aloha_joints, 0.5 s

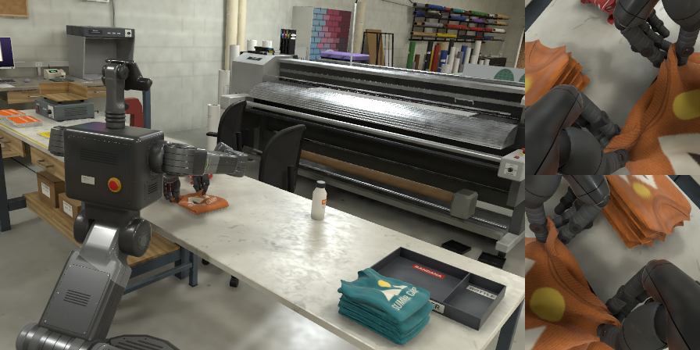R joints 77 17 -82 52 107 -72 -60, 552 -59 19, -13 -9 -99, -1 100 -9, 4, tips 15 33 124, 20 53 126, 4 51 126, -13 47 122, -28 49 109. L joints 76 16 -94 106 41 -97 124, 441 3 17, 0 -16 -99, -86 -51 9, 3, tips 16 -33 124, 21 -51 126, 4 -52 126, -12 -47 122, -27 -49 110. Torso joints 281. Base. Camera -1274 -915 778, 91 28 -31, 31 -95 6
[1.323, 0.283, -1.646, 1.850, 0.712, -1.700, 2.158, 0.04, 0.016, -0.033, 0.124, 0.021, -0.051, 0.126, 0.004, -0.052, 0.126, -0.012, -0.047, 0.122, -0.027, -0.049, 0.110, 1.350, 0.295, -1.427, 0.901, 1.876, -1.262, -1.046, 0.04, 0.015, 0.033, 0.124, 0.020, 0.053, 0.126, 0.004, 0.051, 0.126, -0.013, 0.047, 0.122, -0.028, 0.049, 0.109, 0.281, 0.000, 0.000, 0.000]

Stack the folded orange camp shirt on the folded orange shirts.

[1.358, 0.260, -1.621, 1.874, 0.746, -1.774, 2.148, 0.00, 0.019, -0.069, 0.108, 0.018, -0.030, 0.116, 0.005, -0.039, 0.121, -0.012, -0.047, 0.122, -0.027, -0.049, 0.110, 1.361, 0.351, -1.399, 0.987, 1.880, -1.261, -1.024, 0.00, 0.019, 0.067, 0.108, 0.019, 0.030, 0.115, 0.005, 0.039, 0.120, -0.013, 0.047, 0.122, -0.027, 0.049, 0.109, 0.281, 0.000, 0.000, 0.001]
